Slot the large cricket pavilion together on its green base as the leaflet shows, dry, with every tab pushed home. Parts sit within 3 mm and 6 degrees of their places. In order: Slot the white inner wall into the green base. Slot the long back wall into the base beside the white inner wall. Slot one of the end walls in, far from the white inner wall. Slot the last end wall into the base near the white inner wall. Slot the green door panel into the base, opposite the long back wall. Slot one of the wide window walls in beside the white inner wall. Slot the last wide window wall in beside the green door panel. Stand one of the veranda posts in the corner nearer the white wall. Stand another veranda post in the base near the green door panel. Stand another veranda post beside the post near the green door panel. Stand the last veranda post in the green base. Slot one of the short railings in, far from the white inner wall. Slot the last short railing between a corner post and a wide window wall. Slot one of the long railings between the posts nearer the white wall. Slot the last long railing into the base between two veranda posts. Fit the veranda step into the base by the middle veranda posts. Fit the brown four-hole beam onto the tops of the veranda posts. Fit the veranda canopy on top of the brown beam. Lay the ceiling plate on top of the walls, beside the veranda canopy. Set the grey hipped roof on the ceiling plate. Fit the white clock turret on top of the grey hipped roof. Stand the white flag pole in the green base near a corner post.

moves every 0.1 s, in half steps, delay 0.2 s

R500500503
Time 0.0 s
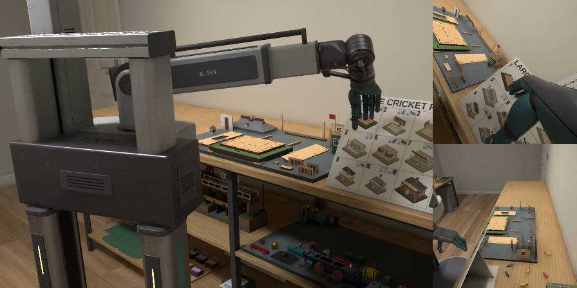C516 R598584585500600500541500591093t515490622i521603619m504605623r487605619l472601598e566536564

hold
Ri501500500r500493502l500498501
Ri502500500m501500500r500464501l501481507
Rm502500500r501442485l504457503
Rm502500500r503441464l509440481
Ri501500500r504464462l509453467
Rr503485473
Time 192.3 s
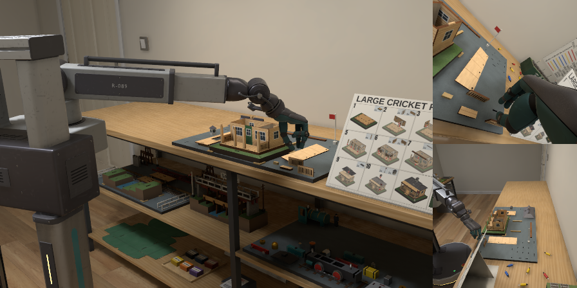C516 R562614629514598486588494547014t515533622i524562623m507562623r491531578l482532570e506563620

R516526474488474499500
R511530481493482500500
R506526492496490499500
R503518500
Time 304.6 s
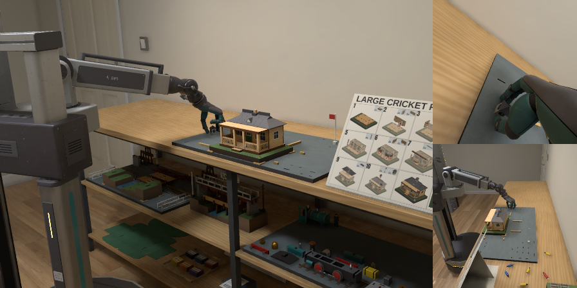C516 R491630763501600500587500548036t515522622i524572623m506573623r492531578l482532570e448574734

Ri500493500m500494500
Rt500504500i500494499m500494499
Rt500504500m500495499
Rt500504500i500499500m500497500
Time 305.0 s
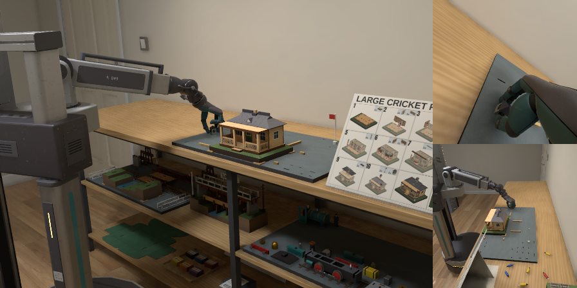C516 R492630763501600500587500548025t515526622i524566623m506567623r492531578l482532570e448574734

Rt500502500m500501500
Rt500504499i499498500m500498500r500500499
Rt501509497i499495499m500495498r500499496l501500497
Rt501511497i499494499m500494498l502499496
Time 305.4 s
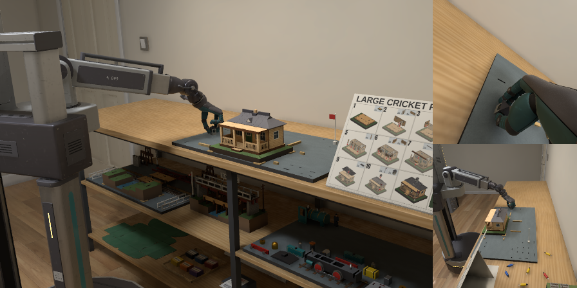C516 R491630763501600500587500548020t515529622i524564623m506565623r492531578l482532570e448574734

Rt501510497r500499496
Rt501510497r500499496l502499496
Rt501512497i499494499m500494499r500499496l501499496
Rr500499496l501499496
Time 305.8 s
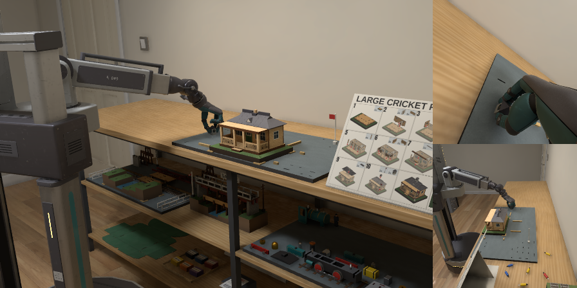C516 R492630763501600500587500548016t515531622i523562623m506563622r492530574l483531566e448574734

Rt501512496r500499496l501499496
Rm499495498r500499496
Ri500495499r500499496l500500498
Rr500499496
hold
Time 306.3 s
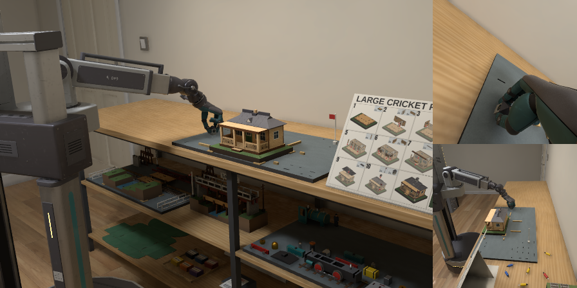C516 R492630763501600500587500548016t515531622i523561623m506562623r492529569l484530560e448574734

R500502500r499500497l500501499
hold
hold
Rr500501497l501501499
hold
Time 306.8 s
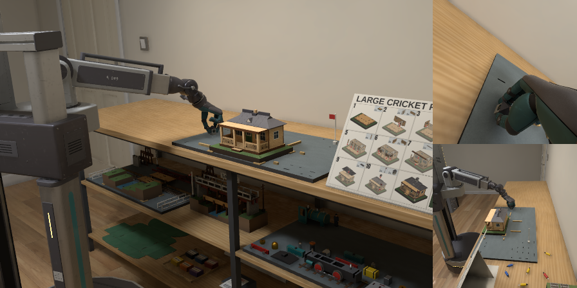C516 R491630763501600500587500548016t515531622i524561623m506562623r492528565l483530557e448574734

hold
R500490503t501511497i499496499
R500474503t501510497m500496498
R499448502t501509497i499497499
R500424500
R502410501t501508497m500497499l500500501
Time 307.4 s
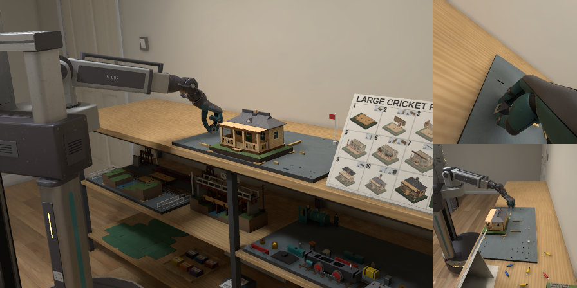C516 R491628763501600500588500548016t515530622i524561623m506562623r492529564l483531556e447572734

R505404496t501508498
R516410477499498502500l501500502
R531422456499496502500r500500499
R545446436499494502500
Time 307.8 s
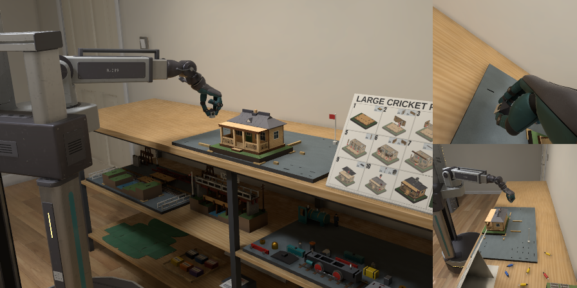C516 R492608763501600500588499548016t515531622i523562622m506562623r492529564l483531556e447556733

R554466423499494502500
R558476419499494502500
R556476417500492500500
R556476417500492500500
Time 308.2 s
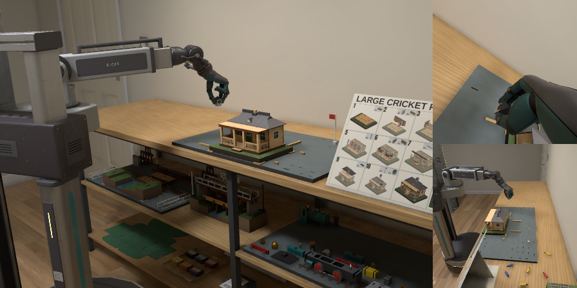C516 R500596749500600499586501552016t515531622i523562623m506563623r492529564l483531557e456546722

R555476419497494500500
R557476420497494500500
R557478420499494502500
R555478419499494502500
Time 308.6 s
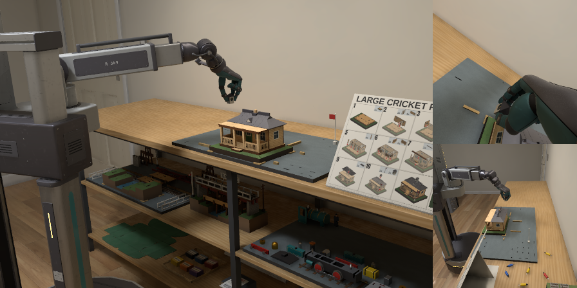C516 R513590730499600499582501557016t515531622i523562623m506563623r492529564l483531557e468541706

R555476419497494500500t500507498i500497500r499500500l501500502
R553478422497494500500
R551486428499494502500
R537510448499496502500
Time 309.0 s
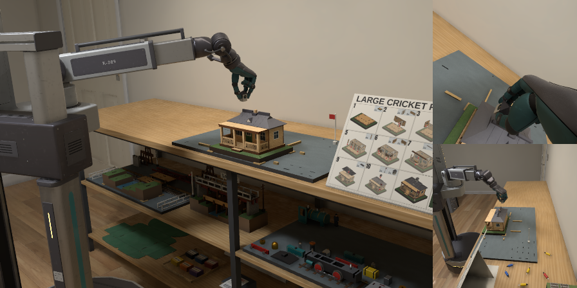C516 R525585712498600498580503561016t515531622i523562623m506563623r492529565l483531557e481536691

R523528467
R509530487498498499500
R503520500
R500510503
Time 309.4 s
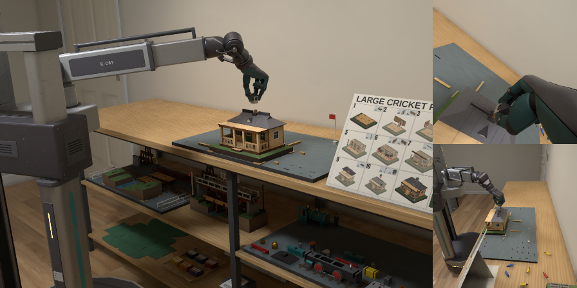C516 R533586699497600498577504563017t515531622i524562623m506563623r492529565l483531558e491537680

hold
hold
hold
hold
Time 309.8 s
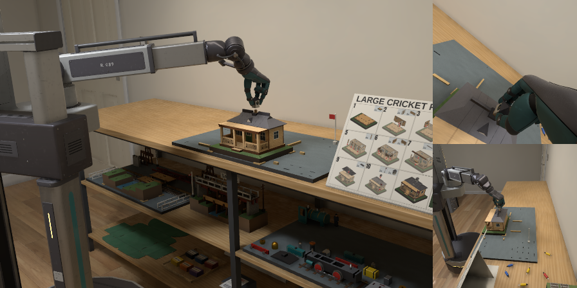C516 R534589699498600497577503564017t515531622i524562623m506563623r492529565l483531558e491539680

hold
R498500503
hold
R499498504
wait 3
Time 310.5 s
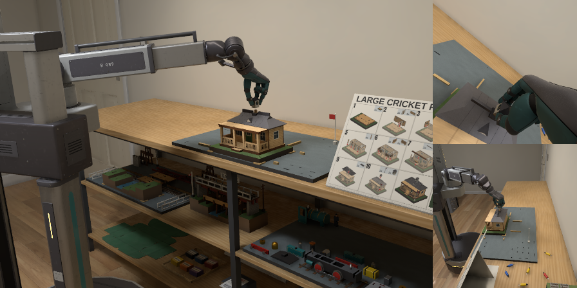C516 R534589699498600497577503564017t515531622i524562623m506563623r492529565l483531558e491539680

R500502500
R502504501497500500500
R502508501
R500510503
R499510502
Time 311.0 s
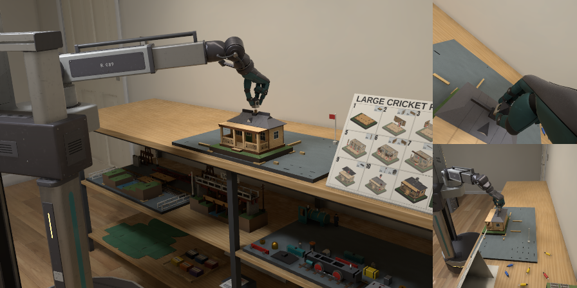C516 R534590699497600497577504564017t515531622i524562623m506563623r492529565l483531558e491540680

R499508502
R499508502
R500508503
R500510503
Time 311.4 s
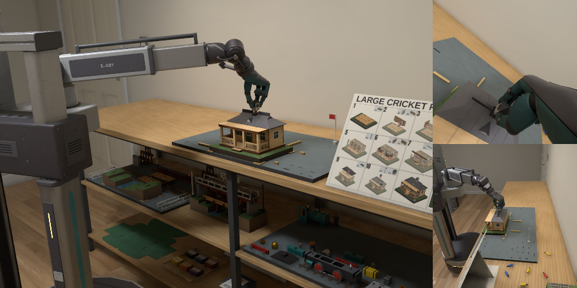C516 R534592699497600496577504564017t515531622i524562623m506563623r492529565l483531558e491541680

R500510503
hold
hold
hold
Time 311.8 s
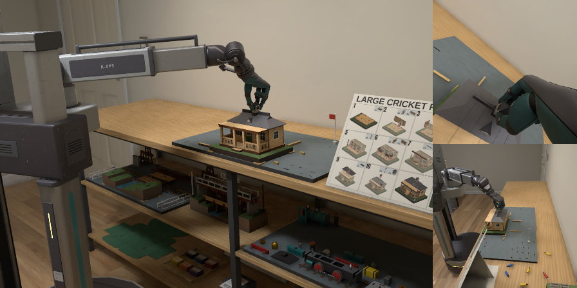C516 R534594699497600496577504564017t515531622i524562623m506563623r492529565l483531558e491543680

Rt501504499i500499500m500498499r500500499l500500501
Rt500499500i500499500m500499500r500501500l499500500
Ri500501500m500501500r499500500l501500500
Rr500499500l501500500
Rt500499500i500502500m500502500r500499500
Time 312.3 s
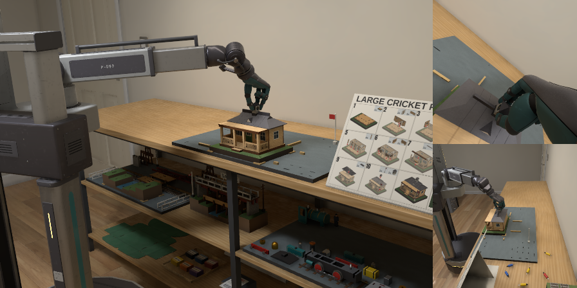C516 R534594699497600496577504564018t515530622i524562623m506563623r492529566l482531558e491543680

Ri500502500m500502500
Rt500496500i500505500m500505500r500501500l500500501
Rt500496500i500509500m500506500r500500503l500500502
Ri500507500r500500503l500501508
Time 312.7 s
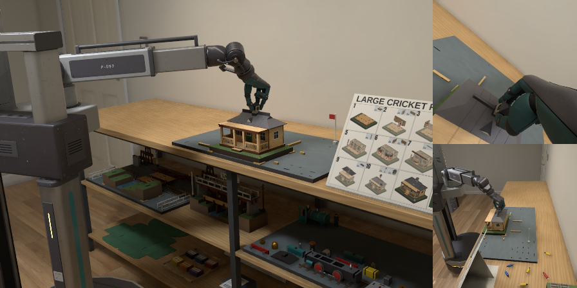C516 R534594699497600496577504564021t515528622i524564623m506565623r492528566l483531558e491543680

Ri500502500r500500506l500500506
Rr499502508l500500506
Ri500499500r499502505l500500505
R498496503r499502504l500500504
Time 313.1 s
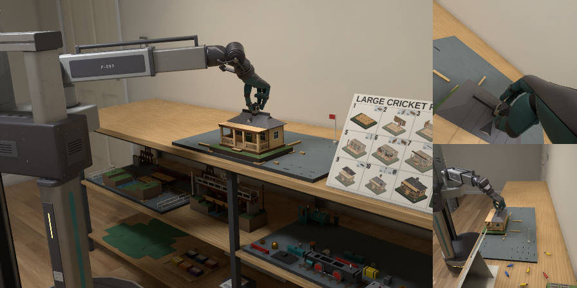C516 R534594699497600496577504564031t514525622i524572623m506570623r492529571l482531563e491543680

R498488503r500501502l500501502
R500474503l500501502
R500458503l500501502
R499454502l500501502
